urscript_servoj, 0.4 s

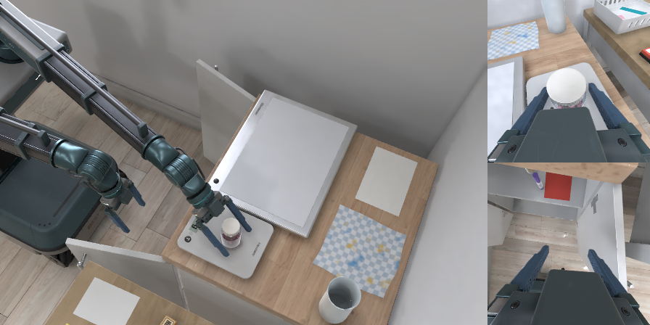R joints -4 78 63 0 -74 1, 655 -129 714, 27 2 -96, 5 -100 0, 80. L joints -16 164 202 -3 -40 4, 963 -92 790, 74 -19 -64, -25 -97 0, 80. Torso joints 455. Camera 1172 -545 1997, -21 48 -85, 90 44 3
servoj([-0.0698, 0.078, 0.063, -0.0042, -1.2952, 0.0160]) # right
rq_move(0) # right
servoj([-0.2870, 0.164, 0.202, -0.0455, -0.6965, 0.0613]) # left
rq_move(0) # left
set_torso([0.455])

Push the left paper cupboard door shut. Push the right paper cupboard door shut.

servoj([-0.0586, 0.072, 0.058, 0.0019, -1.2659, -0.0049]) # right
servoj([-0.2777, 0.143, 0.180, -0.0330, -0.6831, 0.0476]) # left
